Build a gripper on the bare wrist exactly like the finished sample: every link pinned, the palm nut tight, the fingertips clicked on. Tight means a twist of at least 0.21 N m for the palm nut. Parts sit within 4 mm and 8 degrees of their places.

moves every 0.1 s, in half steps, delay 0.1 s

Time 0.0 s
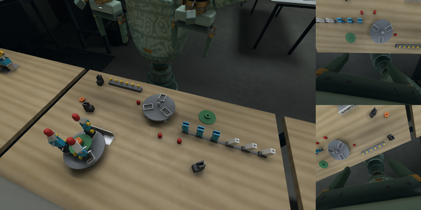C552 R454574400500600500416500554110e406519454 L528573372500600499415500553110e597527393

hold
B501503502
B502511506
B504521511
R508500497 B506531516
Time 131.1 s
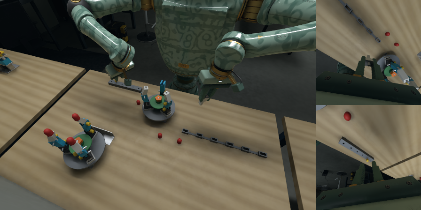C552 R447621396469580552414500449022e421556421 L540610351483598497402483493019e616540346

R451556591545554517500 L393470574501550508500
R460556571529534508500 L396472576503540507500
R473548547514516503500 L404478568503530507500
R488536524 L421488557502518506500
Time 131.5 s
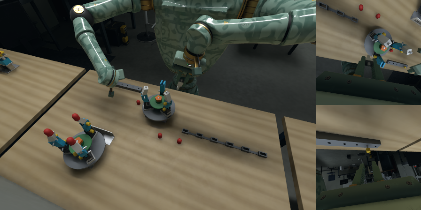C552 R437634414485558580402500482022e419565426 L516604367479598505406478527019e594538345

R496522508 L443500541501508504500
R501510502498500501500 L467512521
L486514508
R502498499500500500500 L497508503500500500500
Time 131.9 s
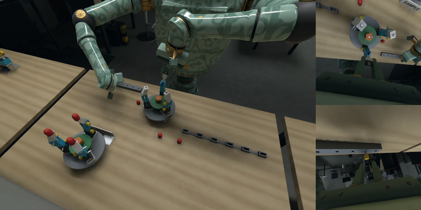C552 R436638415486558581401500483022e419567426 L506605374477597507408476533019e585540346

hold
hold
hold
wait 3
R500500500500500500504 L500502500
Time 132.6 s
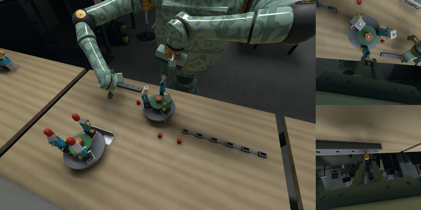C552 R436638415486557581401500483022e419567426 L506606375478597507408477533019e584540346

R500502500 L500506500
R500506500 L502508499
R500506500 L506504498499500496500
R501506502 L506502498496500489500
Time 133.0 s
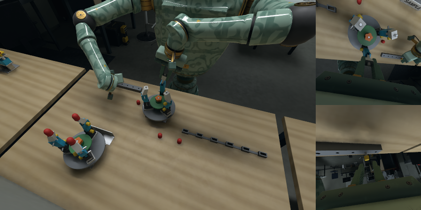C552 R436639415486557581401500483026e419568426 L506607374478597507408477533019e584540346

R501506502 L500502500494500483500
R500506500 L495502504494500483500
L495504504494500485500
R502502499 L497504503495500487500
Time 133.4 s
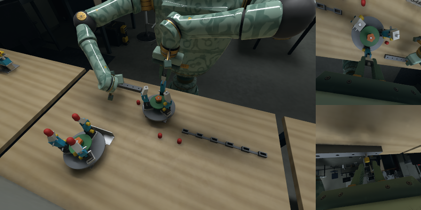C552 R436640415486557581401500483026e419569426 L505608374490599503406490533019e576536349

R500502500 L494504502496500489500
R501504502 L494504502496500491500
R501504502 L496508501496500491500
R500504500 L497510503
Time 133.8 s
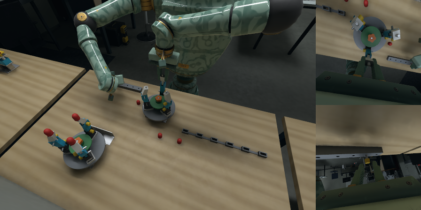C552 R436641415486557581401500483026e419570426 L504609375499600500406499533019e570535351

R500504500 L499510503499500498500
R501504502 L501510502
R501504502 L501510502
R501506502 L500510500
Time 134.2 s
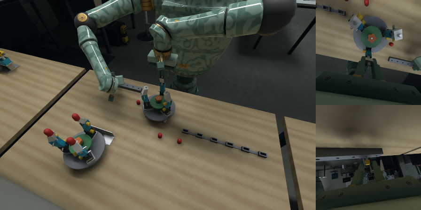C552 R436642415486557581401500483026e420570425 L504612375499600499406500533019e569536351

L500506500
hold
hold
R500500500500500500475 L501500502500500500521
hold
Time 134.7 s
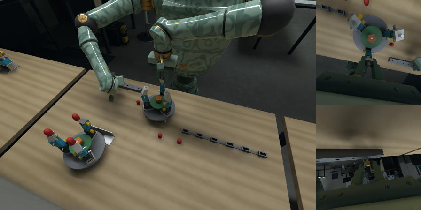C552 R436643415486557581401500483023e420571425 L504613375499600499406500533024e569537351

hold
hold
R500494500 L500496500
R500480500 L500482500
R503462501 L503462497
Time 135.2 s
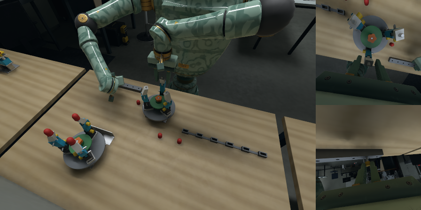C552 R436642415486557581401500483013e419569426 L504612375500600499406500533040e569536351

R504438500 L507438485
R509418496498494501500 L514426463
R527402486493478498500 L524440427
R541396474487458494500e512412476 L534466397
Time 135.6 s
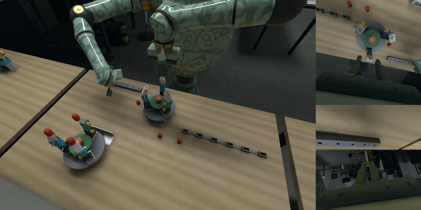C552 R438627414483559579402500479013e418558426 L506599369499600499406499534040e576529351

R552402463479434491500 L539502383
R555416460475416484500 L540532385
R554430461474406478500 L536554392497500499500
R554442461477404472500 L532572403
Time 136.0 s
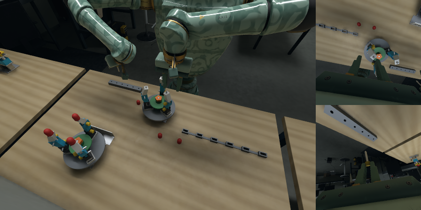C552 R448609407457572555421500438013e421543422 L513599347499600500406499533040e585534347

R557450459484406468500 L527590413
R564454459489404466500 L525604424
R568458459495404463500 L520610439
R573460462501404463500 L515608454
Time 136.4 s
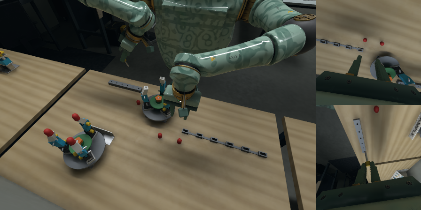C552 R462597397454589504492500400013e422532425 L521621325501600500406501534040e588553344

R577462465509404462500 L508596471
R578468469514404465500 L504576483
R580472470520404467500 L502552493
R583476471525402471500 L500532500
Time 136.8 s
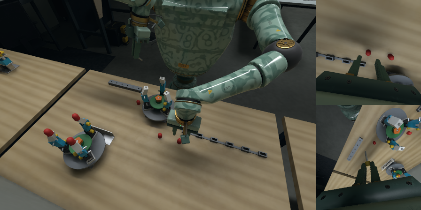C552 R479589390483598488561501421013e422532425 L523640319501600500406501534040e586564344

R584484473532404477500 L499514503
R582492473534404483500
R578500475534404489500
R573510477537404497500
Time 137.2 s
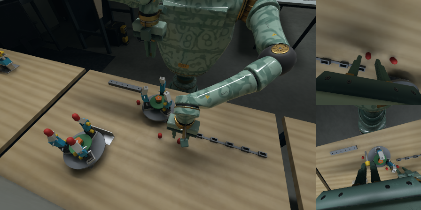C552 R494586385500600505597502474013e430532414 L523643319501600499406501534040e586565345

R568522477537404503500
R563534474536404510500
R557548474530404517500
R550564475525406521500
